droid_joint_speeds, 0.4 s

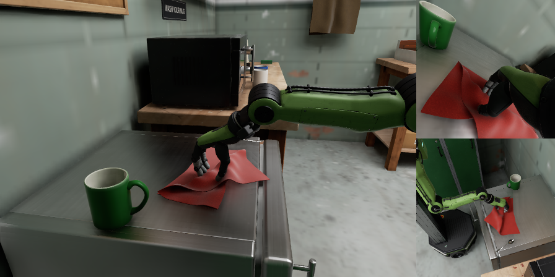R joints -1 17 94 -54 26, 500 -301 24, 8 -3 -100, 94 -34 9, 32, tips 15 23 125, 21 71 125, 4 71 125, -13 71 122. Torso joints 854. Camera 389 282 354, 18 -91 -37, -98 -19 -2

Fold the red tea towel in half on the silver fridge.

[0.00, 0.00, -0.01, 0.01, 0.00, 0.69, 0.001, 0.010, -0.001, 0.000, -0.006, 0.000, 0.000, -0.003, 0.000, 0.000, -0.014, 0.000, 0.000]
